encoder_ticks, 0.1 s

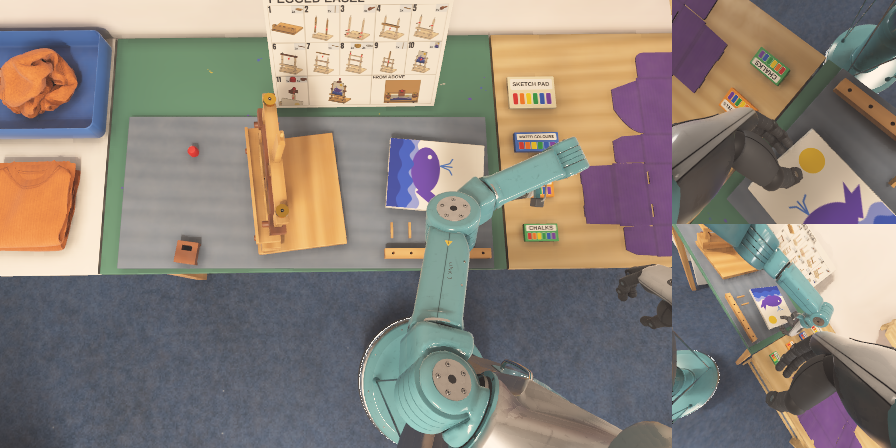R joints 95 19 -68 118 88 -99 50, 325 -20 380, -23 -26 -94, 63 69 -35, 32, tips 15 24 124, 24 71 125, 6 71 125. L joints 64 18 -69 57 55 -92 -31, 500 228 90, -30 67 -68, -27 62 74, 33, tips 15 -23 124, 23 -71 125, 6 -70 125. Torso joints 386. Base. Camera 77 421 1154, 16 8 -98, 49 -87 0
3130,2265,1276,3394,3053,922,2620,32,15,24,124,24,71,125,6,71,125,2773,2252,1269,2701,2671,997,1700,33,15,-23,124,23,-71,125,6,-70,125,386,0,0,2048

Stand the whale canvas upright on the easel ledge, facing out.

3130,2264,1276,3394,3053,923,2620,33,15,24,124,24,71,125,6,70,125,2770,2241,1266,2675,2665,1006,1699,33,15,-24,124,23,-71,125,6,-70,125,386,0,0,2048
